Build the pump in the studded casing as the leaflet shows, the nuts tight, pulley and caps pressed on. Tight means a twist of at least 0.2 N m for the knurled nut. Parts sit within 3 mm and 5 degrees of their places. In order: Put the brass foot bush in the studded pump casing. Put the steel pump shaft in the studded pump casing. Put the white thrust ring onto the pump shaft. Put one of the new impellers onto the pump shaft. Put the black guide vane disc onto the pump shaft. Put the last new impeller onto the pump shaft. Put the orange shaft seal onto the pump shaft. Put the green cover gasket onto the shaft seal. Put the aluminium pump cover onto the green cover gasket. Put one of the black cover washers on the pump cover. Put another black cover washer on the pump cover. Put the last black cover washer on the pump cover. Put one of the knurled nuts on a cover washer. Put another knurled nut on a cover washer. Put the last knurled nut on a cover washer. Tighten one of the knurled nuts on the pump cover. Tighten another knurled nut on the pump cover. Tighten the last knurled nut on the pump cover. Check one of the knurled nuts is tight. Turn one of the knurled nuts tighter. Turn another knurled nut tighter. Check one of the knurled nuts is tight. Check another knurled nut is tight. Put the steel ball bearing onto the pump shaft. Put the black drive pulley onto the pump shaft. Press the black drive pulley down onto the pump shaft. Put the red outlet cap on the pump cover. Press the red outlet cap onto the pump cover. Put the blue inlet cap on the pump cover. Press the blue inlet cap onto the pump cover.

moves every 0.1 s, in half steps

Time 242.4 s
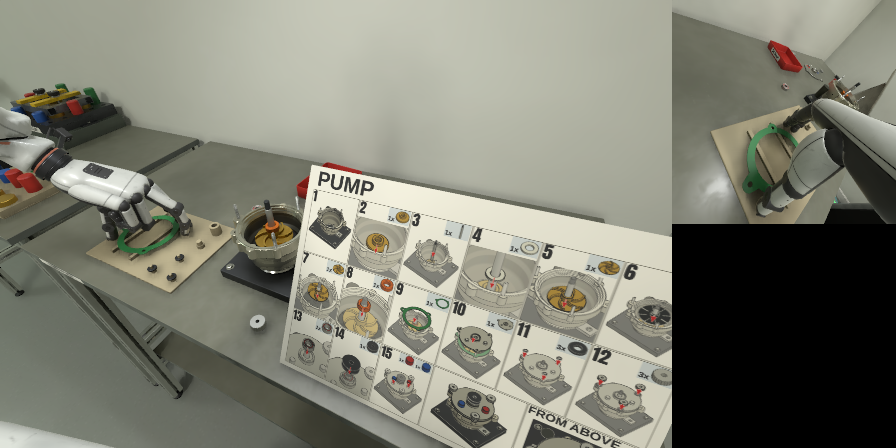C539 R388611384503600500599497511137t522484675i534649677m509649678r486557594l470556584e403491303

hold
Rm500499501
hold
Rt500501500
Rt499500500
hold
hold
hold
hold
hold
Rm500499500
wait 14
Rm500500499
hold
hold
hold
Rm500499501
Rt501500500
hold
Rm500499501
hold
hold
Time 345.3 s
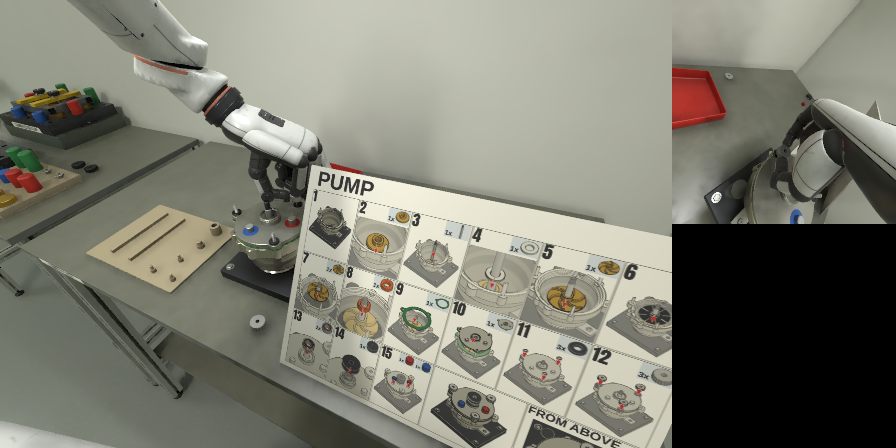C539 R479585369504600494600496503009t525544654i525586656m509564589r486561580l469559572e445461283

hold
Rt500510496
hold
hold
R499500498
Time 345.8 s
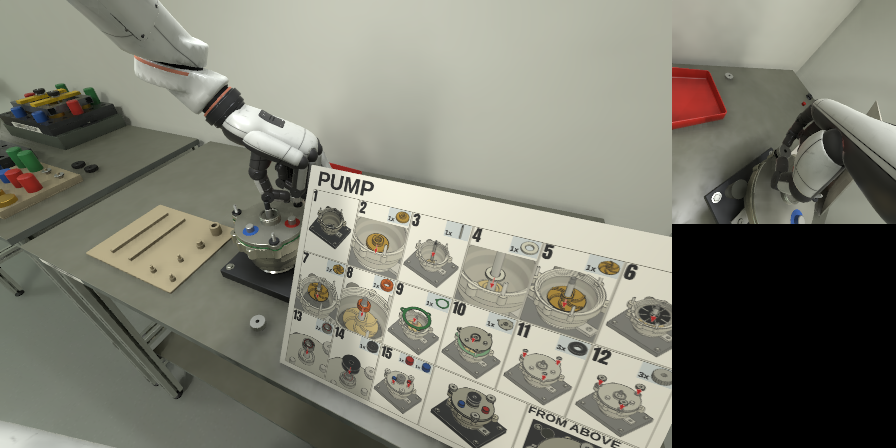C539 R479585369504600494600496503009t524545654i525586656m509564589r486561580l469559572e445461284

R499502498
R499502498
R499502498
R499504498
hold
R499504498
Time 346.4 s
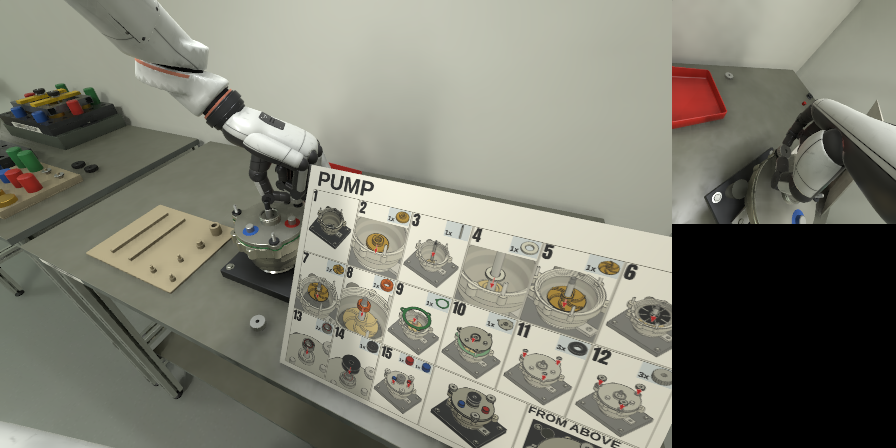C539 R479586369504600495600496503009t523545654i525586656m509564589r486561580l469559572e444461284

R499506498
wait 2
R499504498500506500500t502512496i502488495
R499502498500516500500t502513496i502487495
R499502498500524500500t503513495
R498502496500532500500
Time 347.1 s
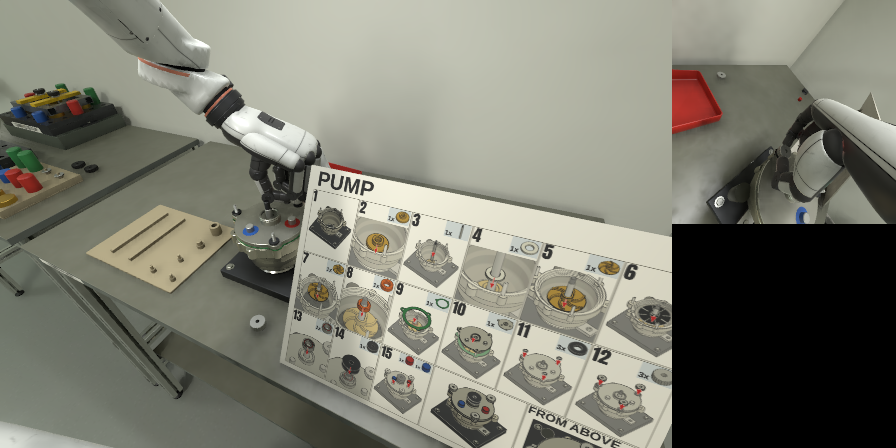C539 R479586369504600495600496492009t523545654i525586656m509564589r486561580l469559572e444463286

R498502496500534500500t503514495
R499502498500534500500
R499504498500536500500
R499504498500536500500
R499502498500536500500
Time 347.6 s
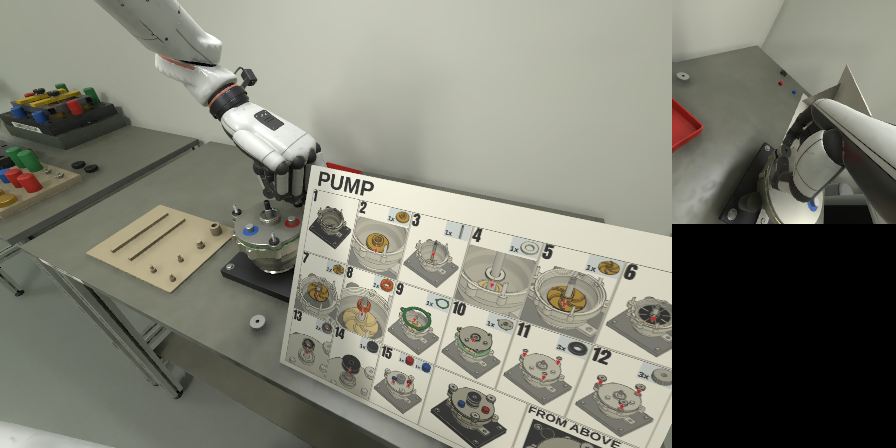C539 R478586369503600495592495460008t523545654i525586656m509564589r486561580l469559572e445468294

R498504496499534498500
R499504498499536498500
R499502498500536500500
R499502498500534500500
R499504498500534500500
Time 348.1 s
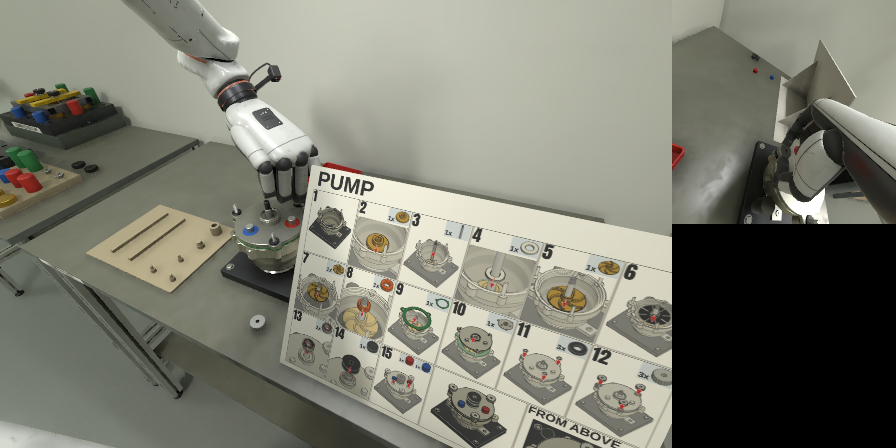C539 R478586369503600494574494433008t523545654i525586656m509564589r486561580l469559572e446473301

R499504498500536500500
R499504498500536500500
R499504498500536500500
R499504498500534500500
R501504497500534500500
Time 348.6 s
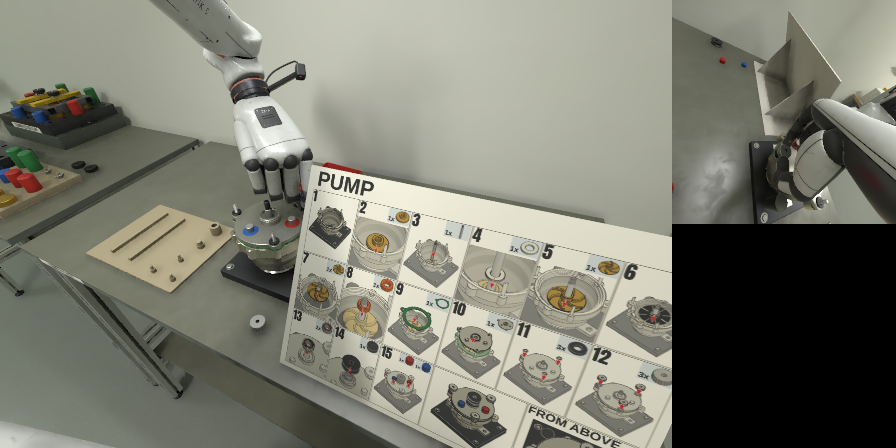C539 R477586369502600494547494412008t523546653i525586656m509564589r486561580l469559572e450479307

R501502497500534500500
R499504498499536498500
R500502500499534498500
R501502497500528500500
R501502497501520502500t504513495
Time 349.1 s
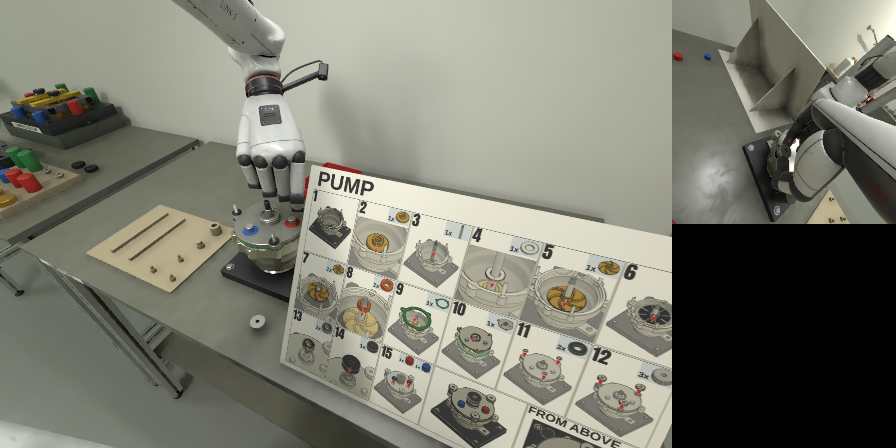C539 R477586370502600493518493402008t523545654i525586656m509564589r486561580l469559572e454484310

R501502497500512500500
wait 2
R501500497
R501498497
R502496499
R502494499
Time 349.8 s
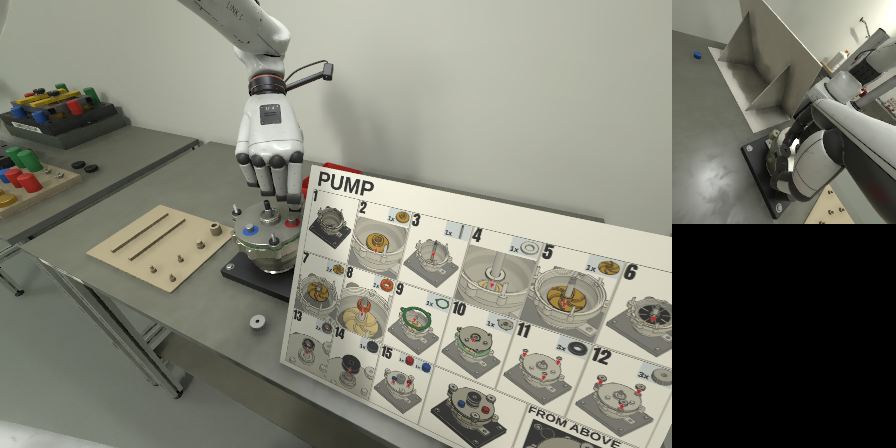C539 R477586370502600493513493401009t525545654i525586656m509564589r486561580l469559572e454485311

R501492497t502513495i503486493
R501492497
R502492499
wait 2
R501494497t501507498i501493497
Rt500501500i500499500
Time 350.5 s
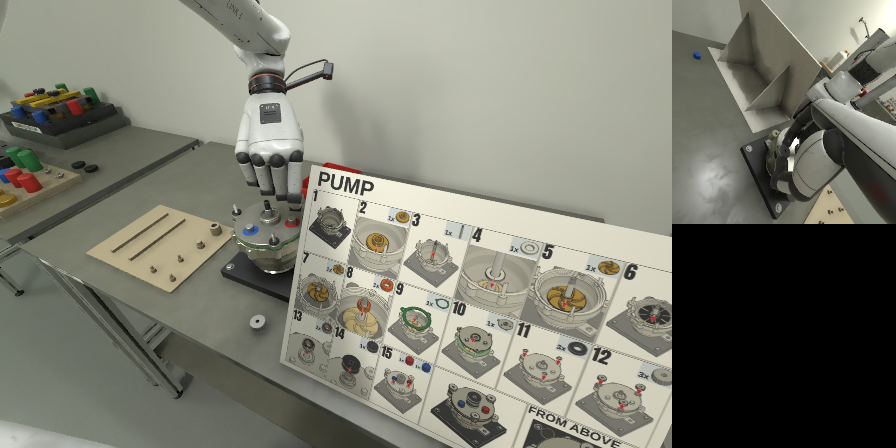C539 R477586370501600493513493401009t525545655i526586657m509564589r486561580l469559572e454485311

Rt500499500i500501500
R501494497t500499499i500502499
R502490499t500498499i500502499
R502484499t500501499i500499499
R501476502t500496500i499505500m500500502r500499501l500499501
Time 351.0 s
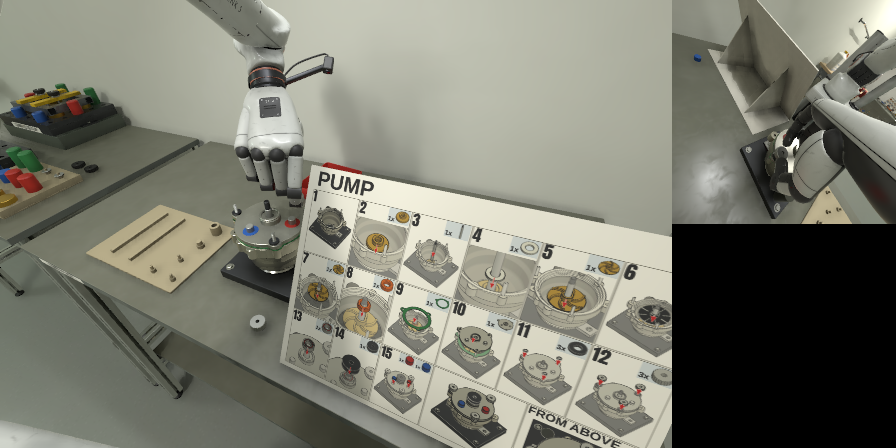C539 R477583370501600493513493401012t524543654i525588657m509564589r486561580l469559572e454484310

R502472504t500495500i499507500m500499508r500499502l500498505
R501480502m500499508r500497509
Rm500500509r500497507l501498508
Rm500500508r500499504l501499505
Rm500499507r500498504l500500504
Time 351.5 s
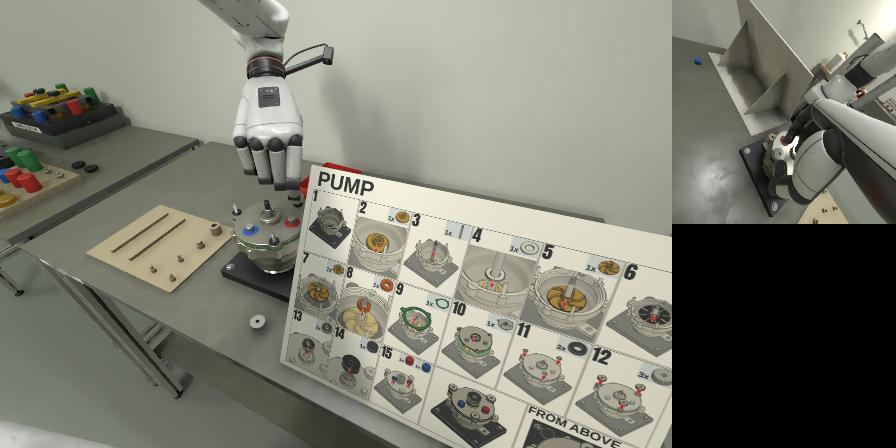C539 R477580371501600493513493401021t524537654i524596657m509563602r486558587l469556581e454484310

R502498499500498500500m500499505r500498504l500500502
R504492503500494500500r500499504l500500502
R505484511500490500500r500500503l501500502
R512478519500482500500r500501502l501500502
R517476525500476500500r500501502
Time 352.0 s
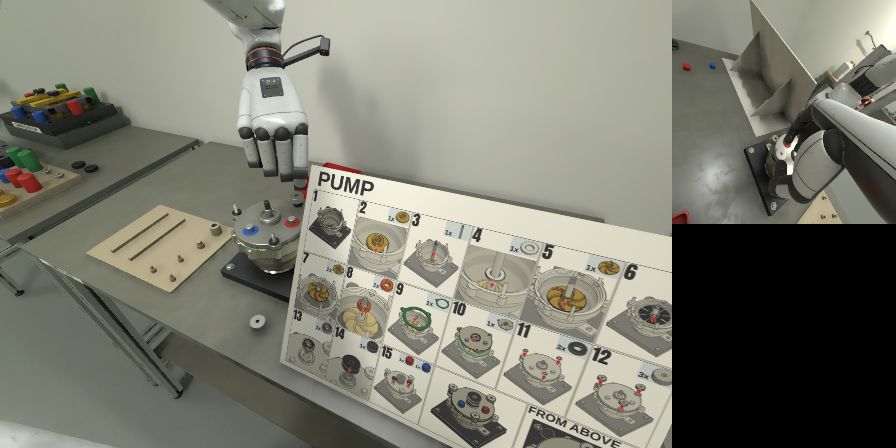C539 R479576374502600493524493403020t524538654i524596657m509562605r486556593l470556584e454484310

R523484531500472500500l500499501
R527494535500468500500
R533500537500466500500
R537502537502466499500
R540504538502466499500i499500500
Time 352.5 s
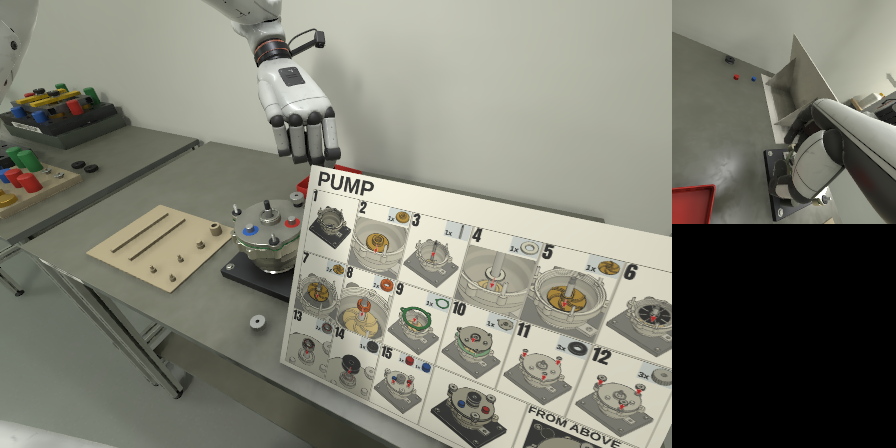C539 R488575385503600493553493415020t524538654i524596657m509562605r486557594l469555585e453489314

R540504538502464499500
R540504538504464498500
R542504537504466498500
R542506537504466498500
R542510537504466498500
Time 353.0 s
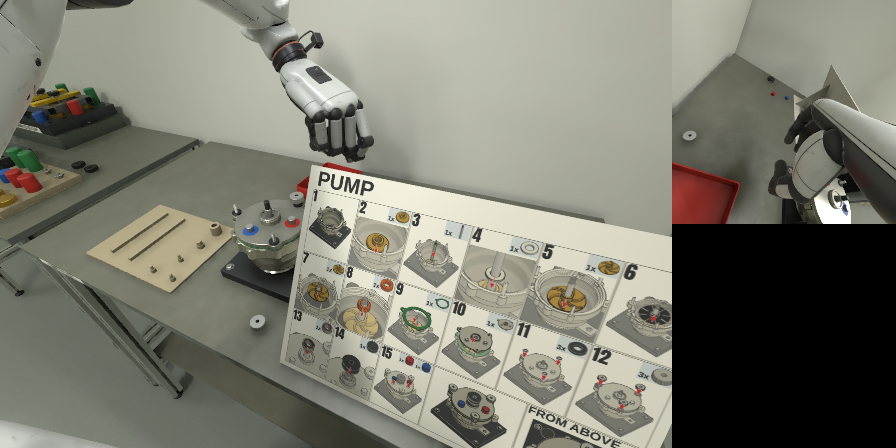C539 R500577395505600495577493437020t524538654i524596657m509562605r486557594l469555585e455492316

R542510539502466499500
R541510540502466499500
R538510539504466498500
R537510537504464500500
R539512536504464500500
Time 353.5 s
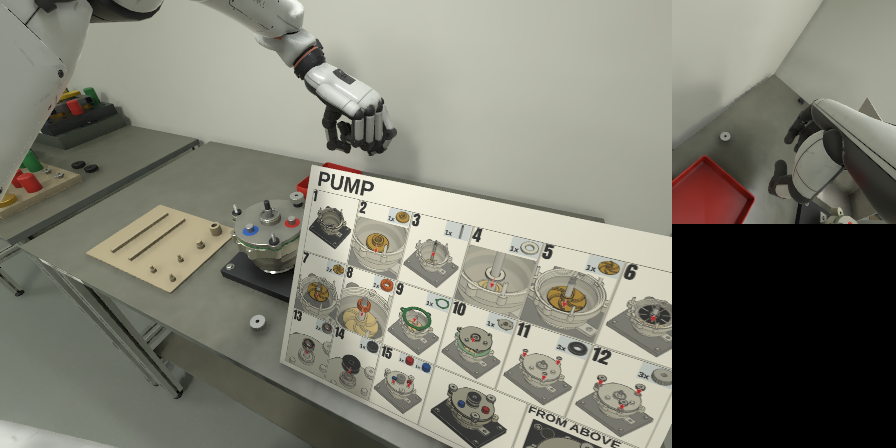C539 R511580406506600496594493466020t524538654i524596657m509562605r486557594l469555585e457494317

R542516537504466500500
R542522537504466500500
R542526539504466498500
R542530537504466498500
R540534538504466500500
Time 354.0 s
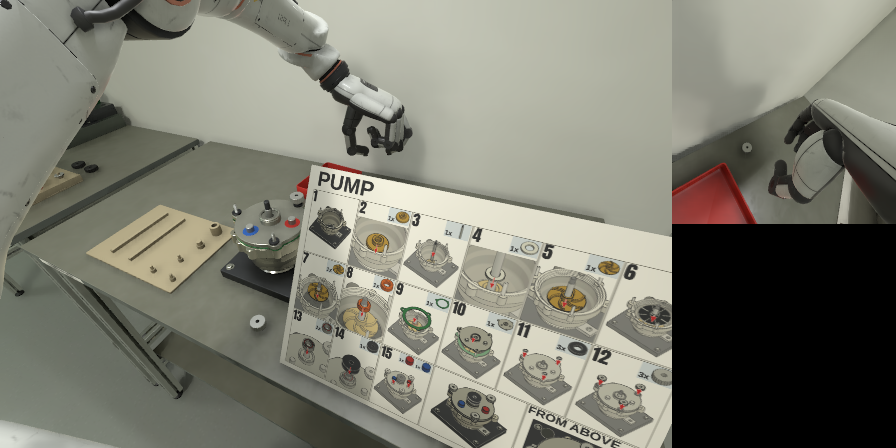C539 R522588417507600498600493498020t524538654i524596657m509562605r486557594l469555585e462497317

R537538537504466500500
R533540535504466500500
R525546532504466500500
R518550527504468500500
R509556518504474500500
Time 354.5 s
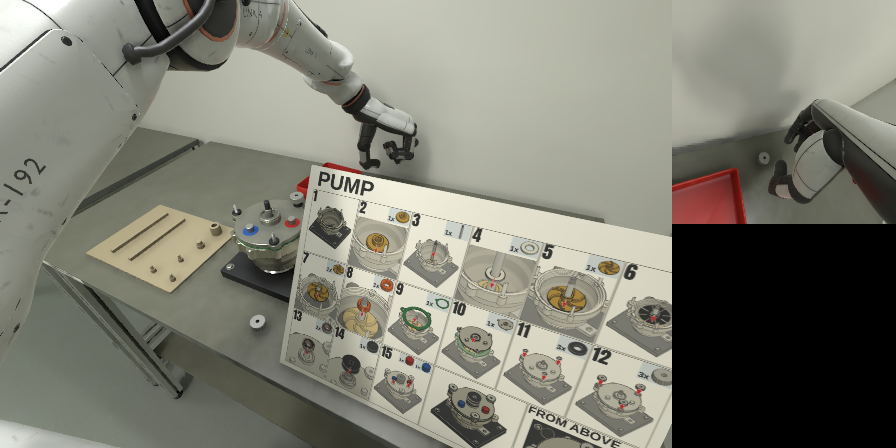C539 R530601426506600500595494529020t524538654i524596657m509562605r486557594l469555585e468503319

R503560514504482500500
R501550511504488500500
R501536506504492500500
R502516499
R501504497
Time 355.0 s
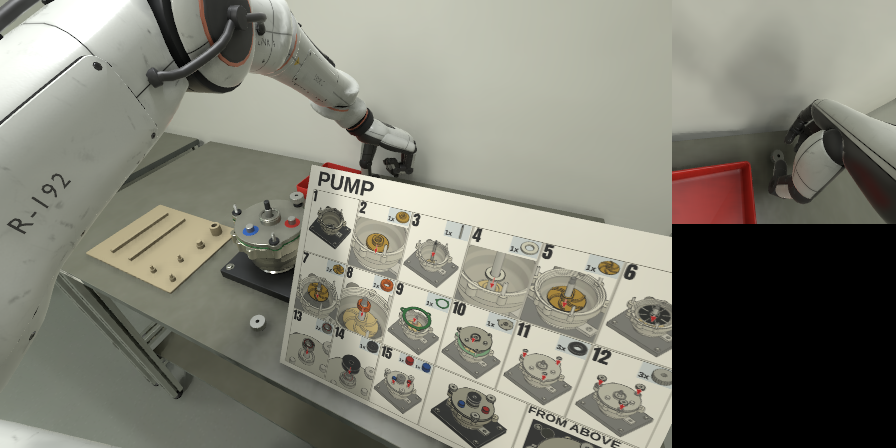C539 R530611429506600502593493537020t524538654i524596657m509562605r486557594l469555585e469507320

hold
hold
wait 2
R498504496
R495512496
R495518496
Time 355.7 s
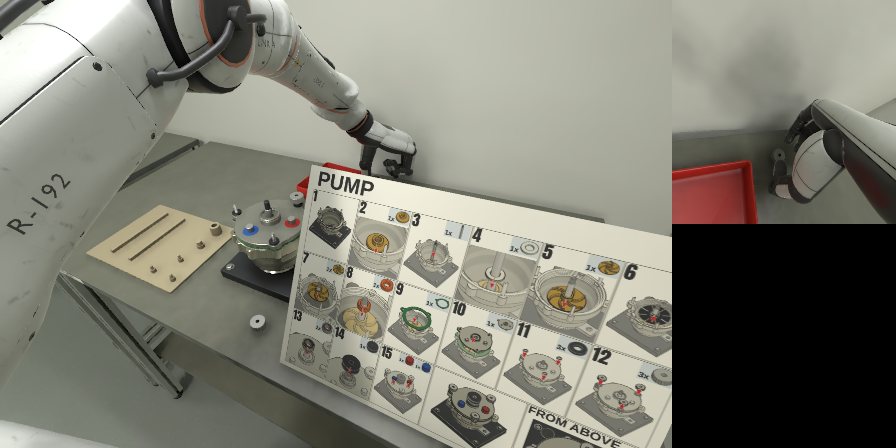C539 R530612429506600502593493537020t524538654i524596657m509562605r486557594l469555585e469507320

R498516496
R501514497
R501512497
R499508498
R499504498
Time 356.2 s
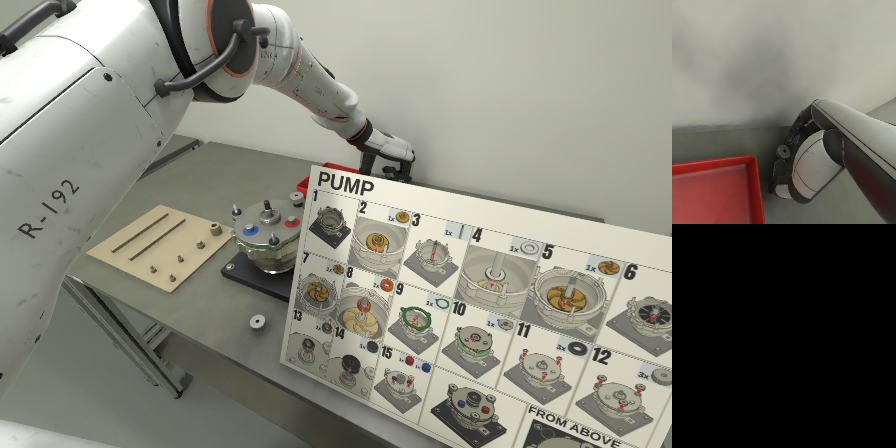C539 R530616428506600502593493537020t524538654i524596657m509562605r486557594l469555585e470509321

hold
hold
Rt500503501i501497500
Rt500505501i501495500
Ri501495500
Rt500503500i500495500
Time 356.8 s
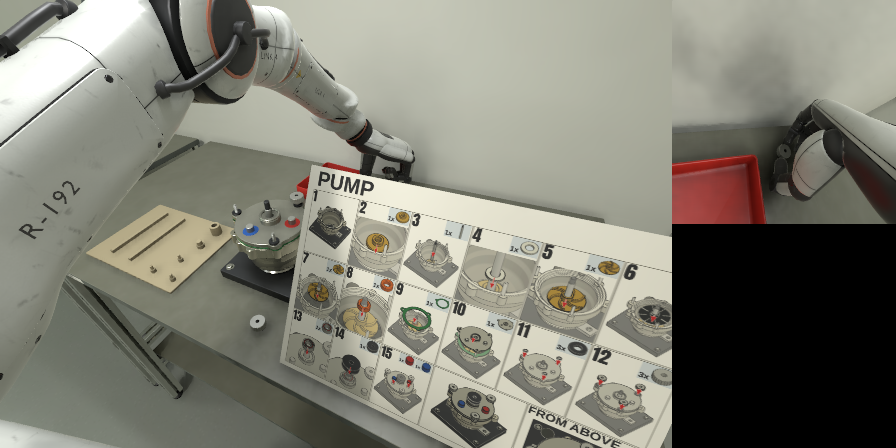C539 R530617428506600503593493537014t524542655i525592657m509562605r486557594l469555585e470510321

Ri500495500
Rt500502500i500495500
Rt500502500i501494500
Rt500500499i501498499
Rt500504497i501495497m500500497r500501497l501500498
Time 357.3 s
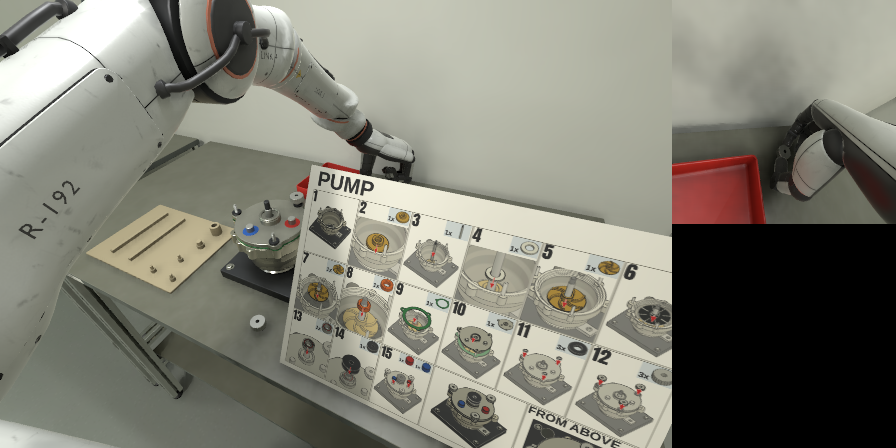C539 R530617428506600503593493537010t525543655i525587658m509562605r486557594l469555585e470510321

Rt501509496i502491495m500499495r500500496l501501496
Rt501511496i501490495r500500496
R499498498t501511496i501489495m500500495r499500496l501501496
Rt501511496m500500495r499500496l501501497
Rr500500496l501501497
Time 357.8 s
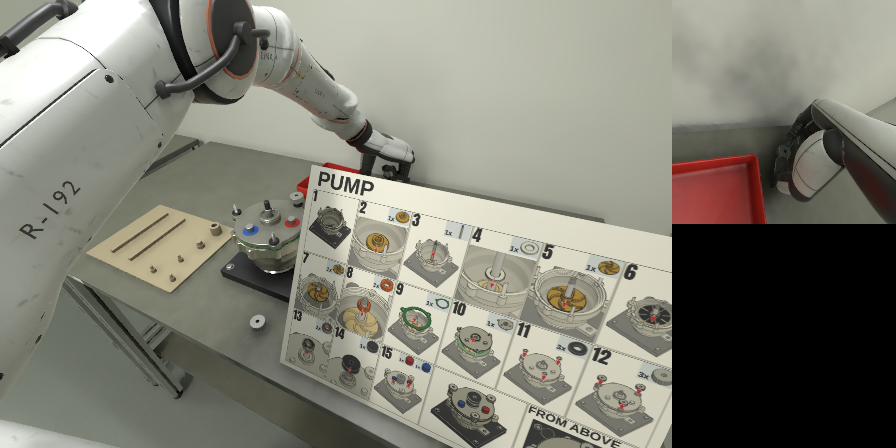C539 R530617428506600503593493537008t525544654i525586656m509561598r486557588l470557579e470510321

Rm500500496r500501496l500501497
Rm500500496r500501496l500501497
hold
Rm500501496r500501496l500501497
hold
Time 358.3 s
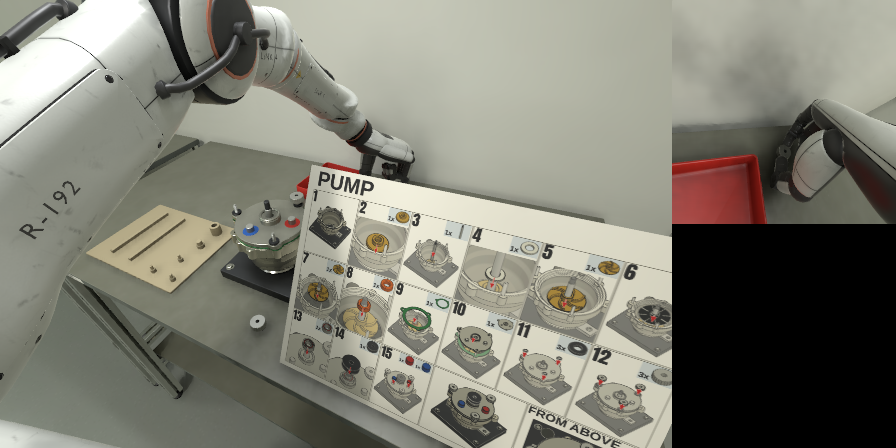C539 R530617428506600503593493537008t525544654i525586656m509561592r486558583l469558575e470510321

hold
R501496497m500502498r499502498l500501499
R501492497
R499488498
R499486498
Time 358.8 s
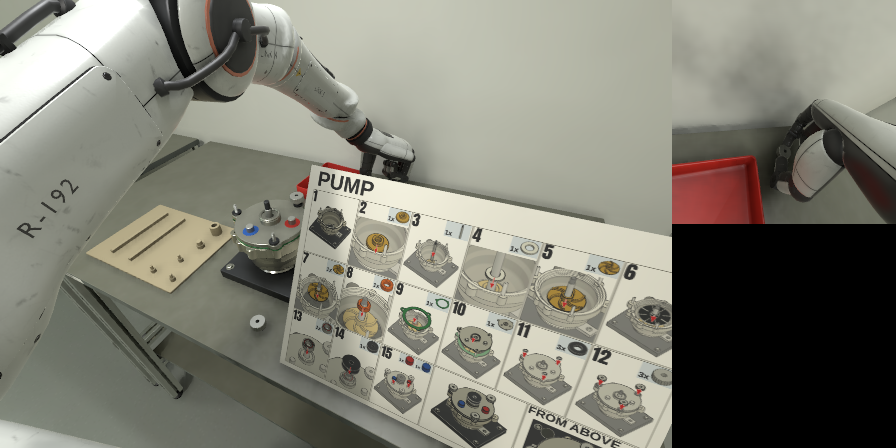C539 R530616428506600503593493537009t525544654i525586656m509564589r486560580l469560573e469509321

R499484498
R499480498
R499478498
R499478498
hold
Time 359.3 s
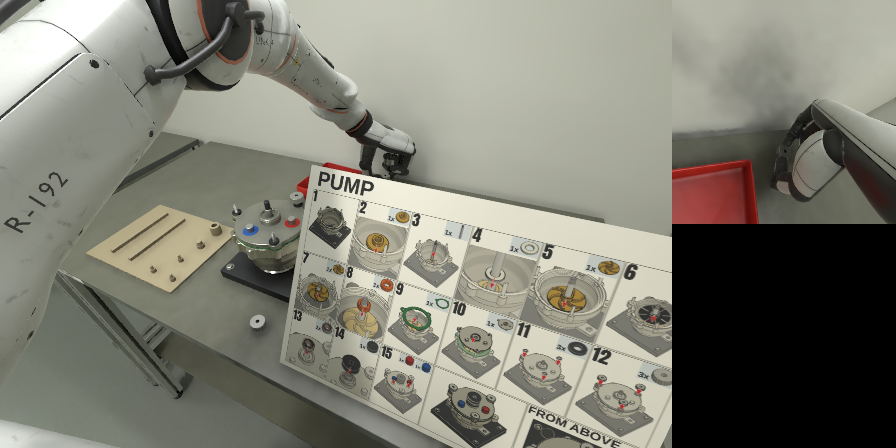C539 R530611429506600503593493537009t525544654i525586656m509564589r486560580l469560573e469506320

hold
R501498497
hold
hold
hold
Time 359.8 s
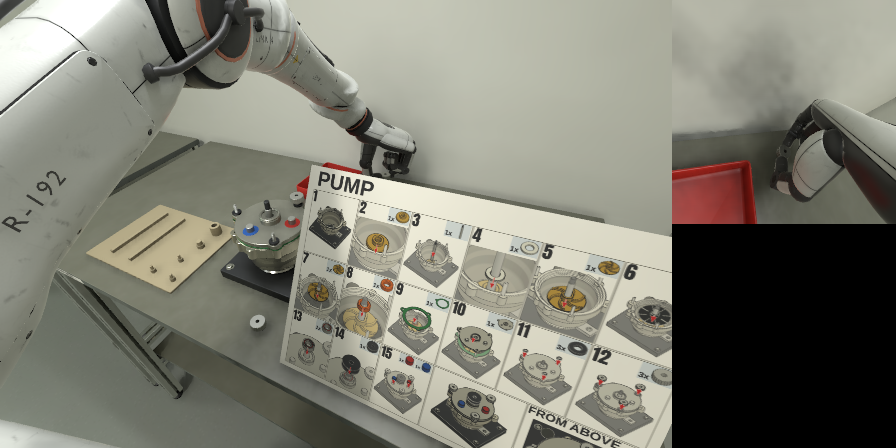C539 R530611428506600503593493537009t525544654i525586656m509564589r486560580l469560573e469506320

R498482496500502500500
R495464494500504500500
R489444492500506500500
R486436489500510500500
R477438487500514500500
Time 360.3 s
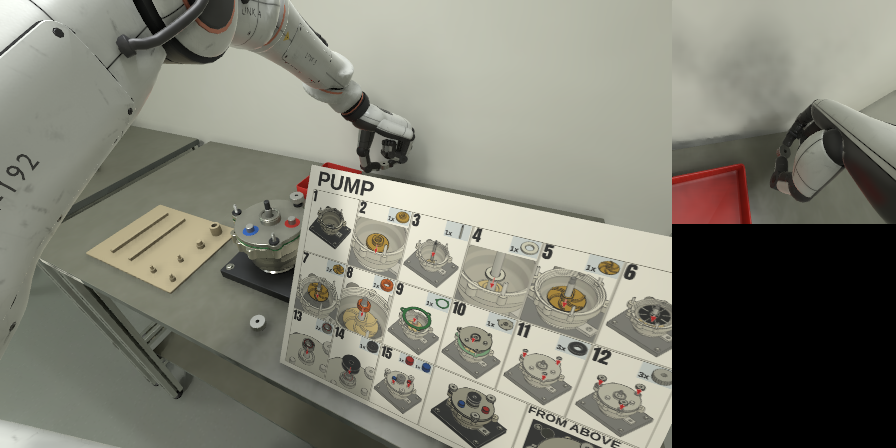C539 R528600427507600503594493532009t525544654i525586656m509564589r486560580l469560573e467500318

R467446483498518501500
R451454480498522501500
R441460476498524501500
R428464474497524499500
R421466473497524499500
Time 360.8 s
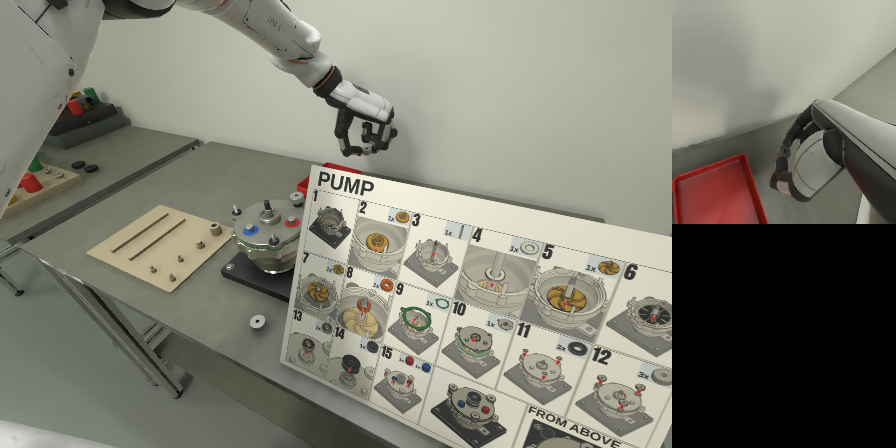C539 R514588422507600502599493512009t525544654i525586656m509564589r486560580l469560573e459493316

R410470470498526501500
R406472465498526501500
R402476458496526502500
R403476455496524502500
R406480454496524502500
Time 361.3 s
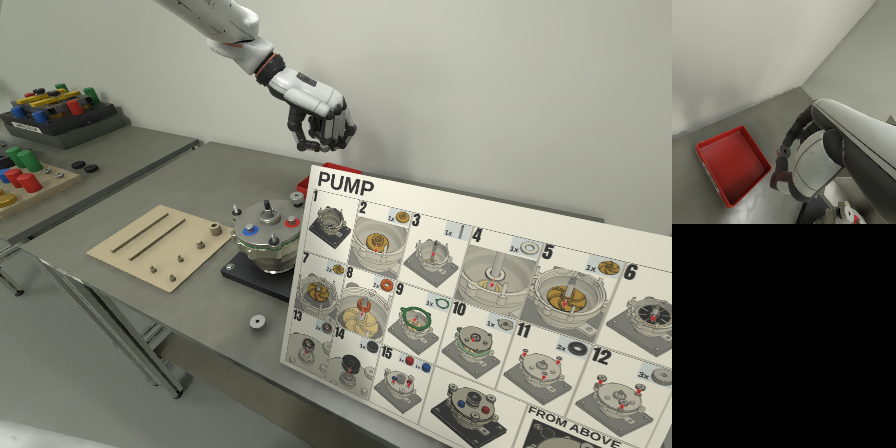C539 R489581412507600501599493489009t525544654i525586656m509564589r486560580l469560573e447486313

R410482452496526502500
R416486451496526502500
R424488449496526502500
R431492445496526502500
R438494444496528502500
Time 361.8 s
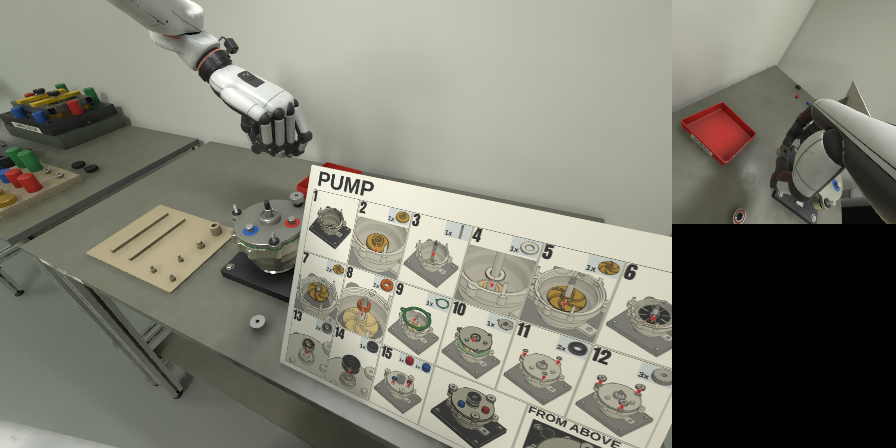C539 R466577399507600499593493465009t525544654i525586656m509564589r486560580l469560573e439482309

R440494441496530502500
R443496437496530502500
R446496429498532501500
R450498425498532501500
R459498424497532504500
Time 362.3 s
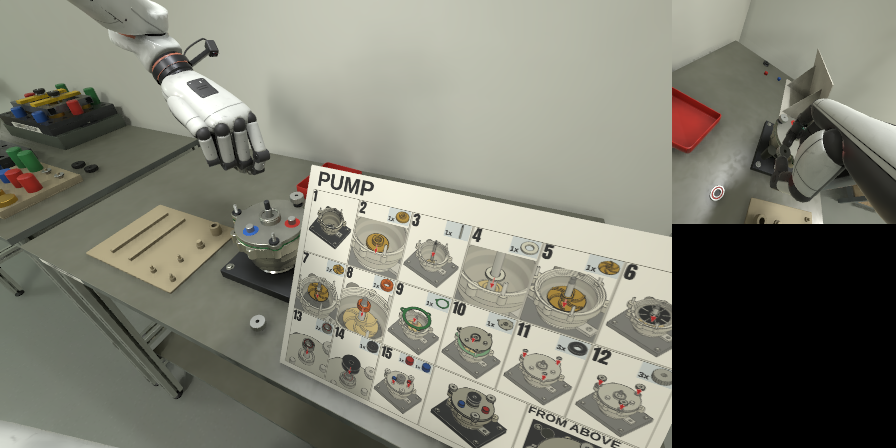C539 R450577381506600497579493440009t525544654i525586656m509564589r486560580l469560573e434477304

R471500427496530502500
R496508430496524502500
R515518436498516501500
R517524455
R510522477496504502500
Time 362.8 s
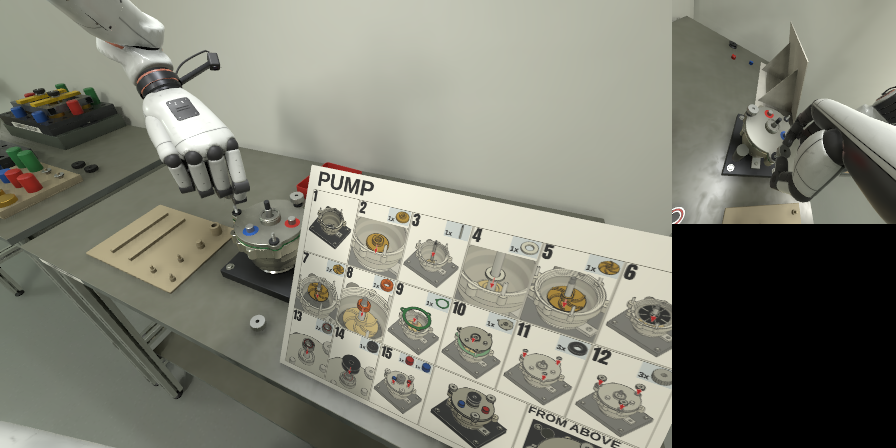C539 R449580365505600496567494426009t525544654i525586656m509564589r486560580l469560573e435471298

R504512491
R503504496
R501498497500500500500
R501498497
hold
R502502499
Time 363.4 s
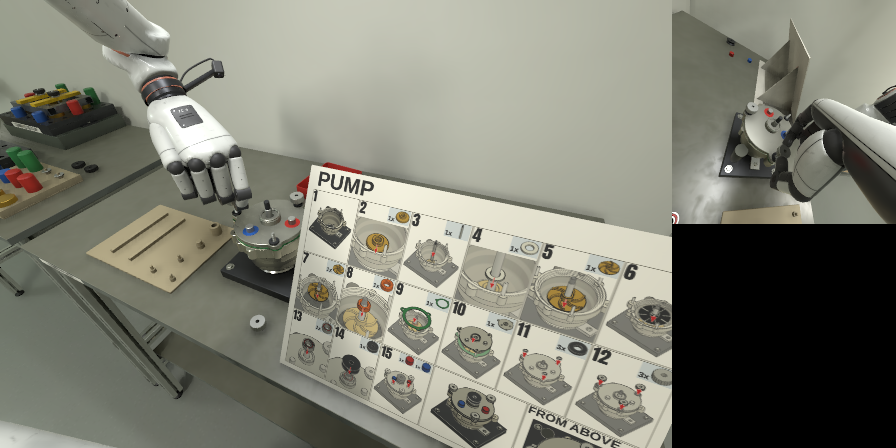C539 R449582364505600495566493426009t525544654i525586656m509564589r486560580l469560573e436472299

R502504499
hold
R501502497
R501504497
R501504497
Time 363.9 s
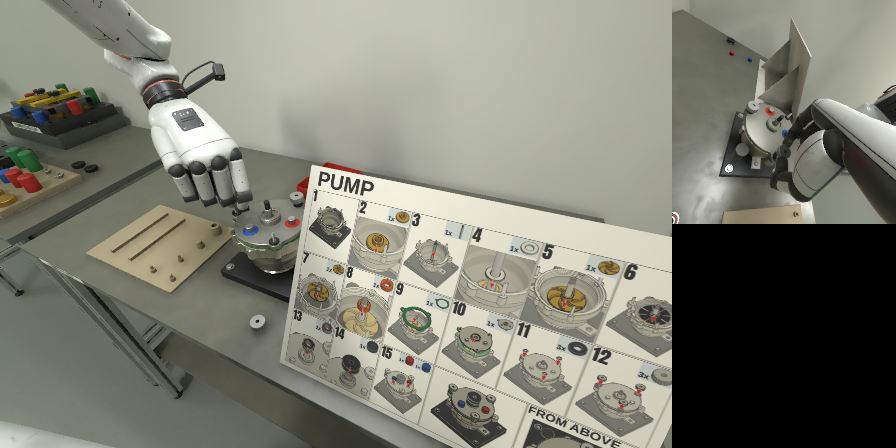C539 R449584364505600495566493425009t525545654i525586656m509564589r486560580l469560573e436472299

R502504499
R502504499
R501504497
R501504497
R502504499
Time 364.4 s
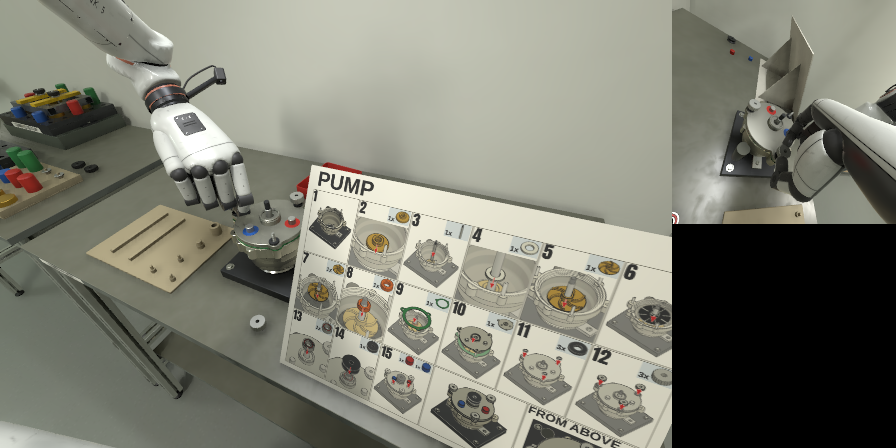C539 R449585364505600495566493426009t525545654i525586656m509564589r486560580l469560573e435473300

R502504499
R501504497
hold
hold
R502500499500508500500t502513495i502487494r500501500
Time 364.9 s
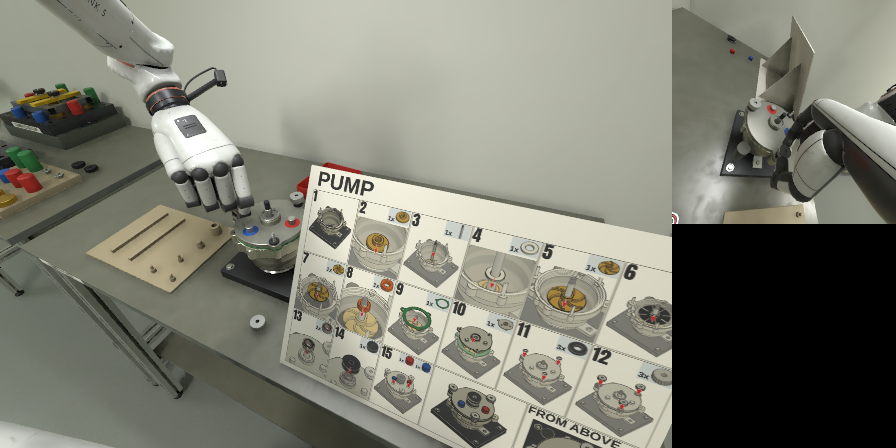C539 R449586364505600495566493425009t525545654i525586656m509564589r486560580l469560573e435473300

R500500500500516500500t502514495i502486494
R500502500500524500500
R500502500501532502500i503486494
R502500499501536502500
R502500499500536500500
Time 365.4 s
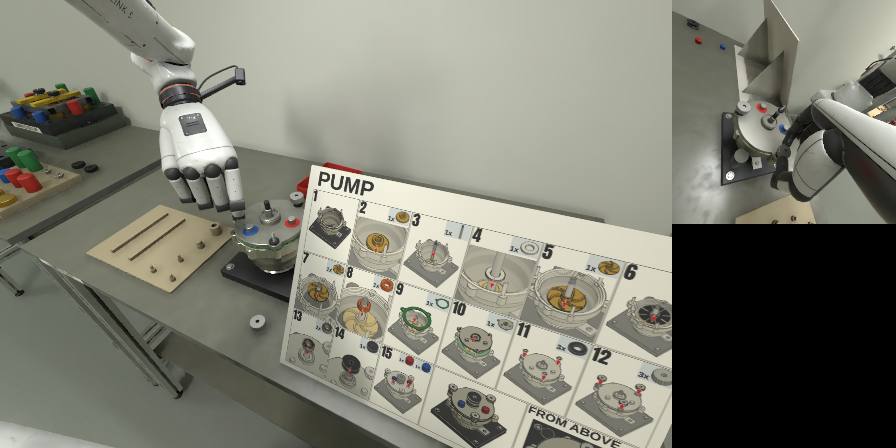C539 R449586364503600494543493410009t524545654i526586656m509564589r486561580l469560573e438476304

R502502499500536500500
R501502497499536503500
R502502499499536503500
R502502499500536500500
R501502497500536500500
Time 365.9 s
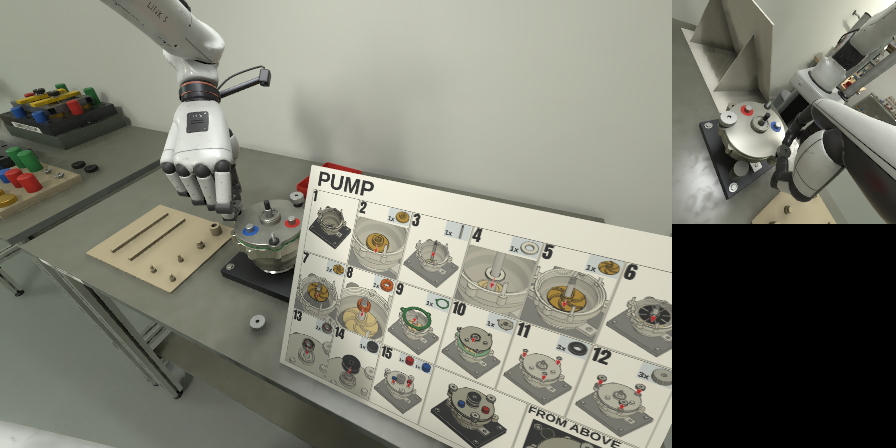C539 R449586365502600493511493401009t524545654i526586656m509564589r486561580l469560573e442480307

R501502497501536502500
R501502497501536502500
R501502497501536502500
R502502499501536502500
R504502498501536502500
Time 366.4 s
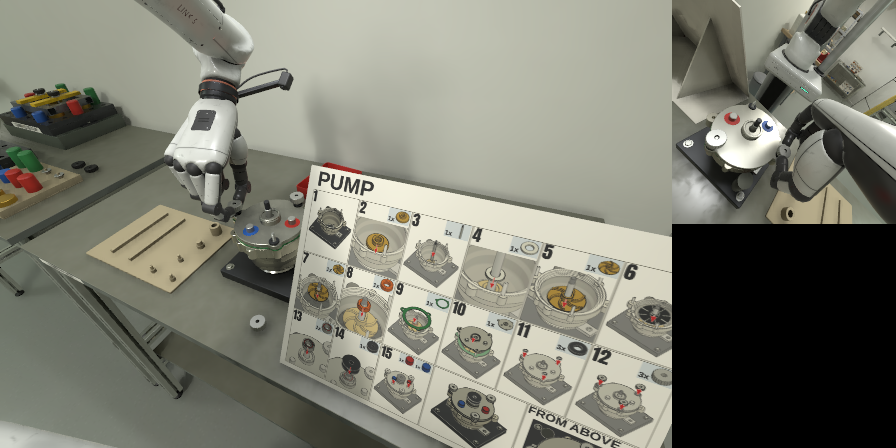C539 R448586365499600493477493403009t525545654i526586656m509564589r486561580l469560573e447481309

R501502497501536502500
R501502497501536502500
R503502496501536502500
R503502496501534502500
R501502497501528502500
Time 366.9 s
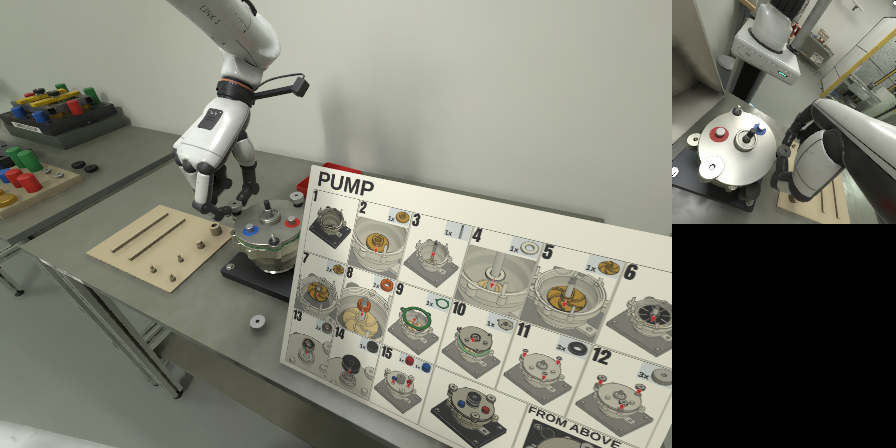C539 R448586366497600494447493415009t525545654i526586656m509564589r486561580l469560573e452480307

R501502497501522502500
R500502496
hold
hold
R500500496t503513495
R500498496t503510497i501490496
